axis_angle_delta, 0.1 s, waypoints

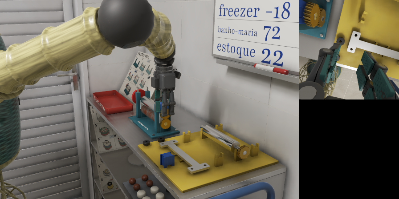R 683 -269 164, 0 -1 -100, -9 -100 1, 44. Base. Camera 89 -1170 546, 48 82 -30, 86 -51 -2

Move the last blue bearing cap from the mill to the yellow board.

position: 3.4 5.8 2.2; rotation: 0.23 -0.97 -0.10 0.3; gripper: 4.3
base: 0.1 0.0 0.0
